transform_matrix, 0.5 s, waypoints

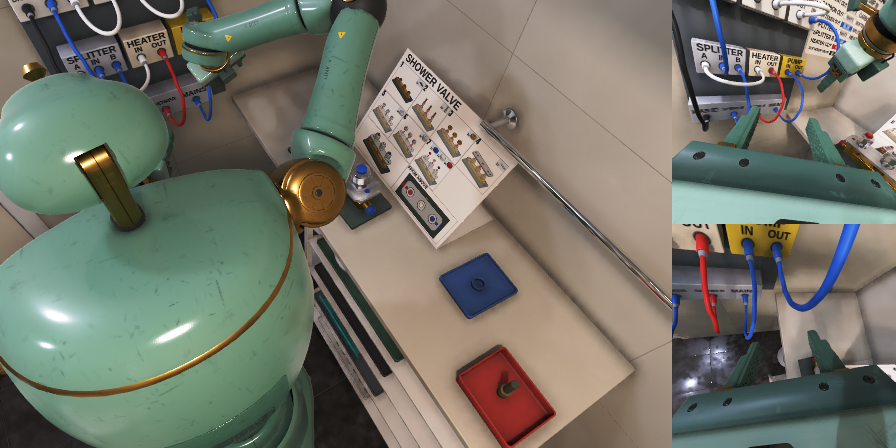R 535 -299 1085, 54 -31 -78, 2 -92 38, 64. L 438 -89 1068, 84 -54 -13, -54 -84 0, 64. Base. Camera -300 -30 1762, 44 -33 -84, -53 -85 6
right matrix: 0.838 0.024 0.545 0.535 0.227 -0.924 -0.308 -0.299 0.496 0.381 -0.780 1.085; gripper: 0.064
left matrix: 0.105 -0.540 0.835 0.438 -0.070 -0.842 -0.535 -0.089 0.992 -0.002 -0.126 1.068; gripper: 0.064
base: 0.000 0.000 0.000

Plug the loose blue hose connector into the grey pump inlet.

right matrix: 0.839 0.023 0.543 0.495 0.156 -0.968 -0.199 -0.332 0.521 0.252 -0.816 1.084; gripper: 0.067
left matrix: 0.105 -0.539 0.836 0.438 -0.070 -0.842 -0.535 -0.089 0.992 -0.002 -0.126 1.068
base: 0.000 0.000 0.001
